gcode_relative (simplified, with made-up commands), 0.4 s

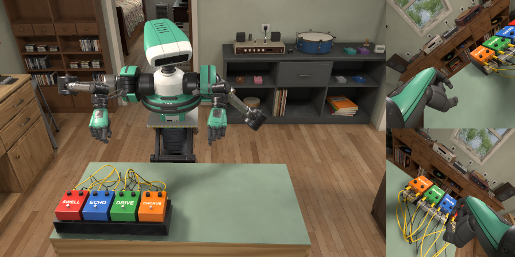R 485 -212 263, 8 9 -99, 99 7 8, 12, tips 17 28 106, 17 66 108, 6 43 74, -10 40 66, -21 39 59. L 484 216 264, 9 -9 -99, -99 10 -10, 13, tips 15 -27 125, 15 -67 125, 7 -43 74, -10 -40 66, -21 -39 59. Base. Camera 1559 212 992, -85 -5 -53, -4 100 -3

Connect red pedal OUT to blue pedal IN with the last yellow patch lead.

T1 G91 G1 X-0.7 Y0.9 Z-0.1 A-0.4 B0.0 C0.3 S12.2
T2 G91 G1 X-0.3 Y1.2 Z0.7 A0.1 B0.0 C0.6 S12.1
